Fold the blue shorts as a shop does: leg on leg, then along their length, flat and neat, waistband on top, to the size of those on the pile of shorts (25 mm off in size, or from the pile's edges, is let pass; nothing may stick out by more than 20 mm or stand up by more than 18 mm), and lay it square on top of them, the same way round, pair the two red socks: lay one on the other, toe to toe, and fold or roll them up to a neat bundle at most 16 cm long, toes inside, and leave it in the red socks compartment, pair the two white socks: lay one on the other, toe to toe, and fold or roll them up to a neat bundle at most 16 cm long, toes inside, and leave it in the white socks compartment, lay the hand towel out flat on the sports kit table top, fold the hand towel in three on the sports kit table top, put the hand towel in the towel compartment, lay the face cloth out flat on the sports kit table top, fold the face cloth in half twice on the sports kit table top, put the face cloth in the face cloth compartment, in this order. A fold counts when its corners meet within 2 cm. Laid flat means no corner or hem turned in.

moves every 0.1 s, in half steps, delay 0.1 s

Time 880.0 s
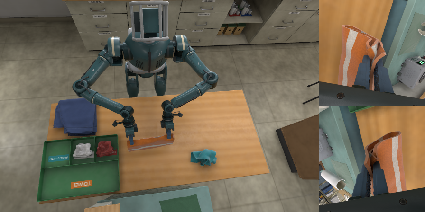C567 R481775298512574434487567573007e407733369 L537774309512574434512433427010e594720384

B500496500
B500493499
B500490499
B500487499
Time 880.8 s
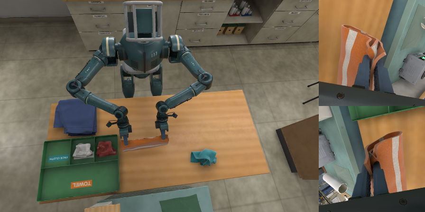C567 R471775297511574434488567573007e399733368 L527774307511574434512433427010e586720382

B501473498
B501471498
B501469498
B501468498
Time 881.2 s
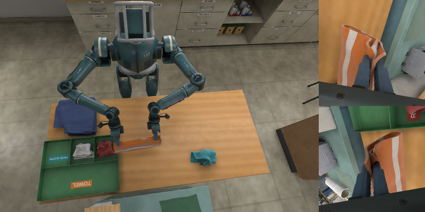C567 R459775296511574434488567573007e387733367 L515774305511574433512433427010e574720380

B501466498
B501464498
B501463497
B501461497
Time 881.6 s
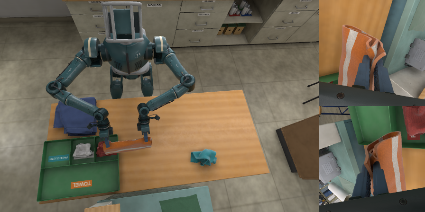C567 R443775294511574434488567573007e372733366 L499774303511574433511433427010e560720378

B501461498
B501460498
B501460497
B501459497
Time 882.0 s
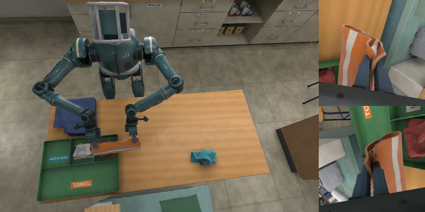C567 R425775292510574434489567573007e355733364 L482774300510574433511433427010e542720375

B501459497
B502459498
B502461498
B501461498
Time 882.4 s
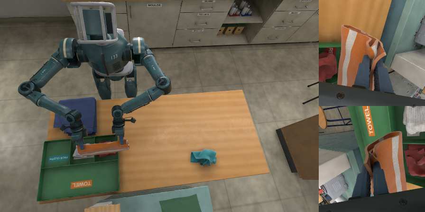C567 R407775290510574434489567573007e337733363 L463774298510574433510433427010e525720372

B501462497
B501462497
B501464497
B501466498
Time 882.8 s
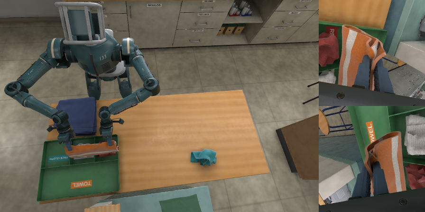C567 R389775288509574434490567574007e320733362 L446774296509574433510433427010e508720369

B501468498
B501470498
B501472498
B501473499
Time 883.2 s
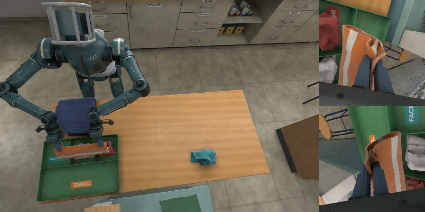C567 R375775287509574434490567574007e306733361 L432774294509574433509433427010e494720367

B501476499
B501479499
B500482498
B500484499
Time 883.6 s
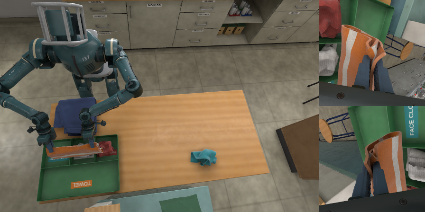C567 R365775286509574433491567574007e295733360 L421774293509574433509433427010e483720366

B500487499
B501490500
B500493499
hold
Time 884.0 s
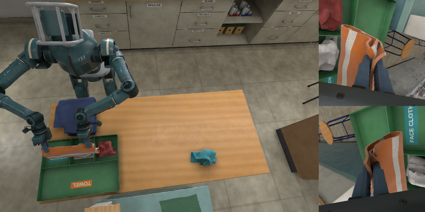C567 R359775285508574433491567574007e289733360 L416774292508574433509433427010e477720365

hold
hold
hold
hold
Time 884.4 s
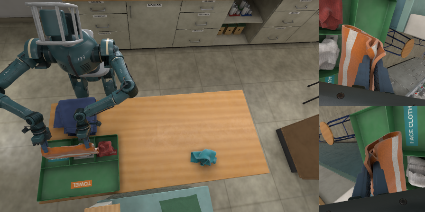C567 R359775285508574433491567574007e288733360 L415774292508574433509433427010e476720365

hold
hold
R500500500500500500500 L500500500500500500500
hold
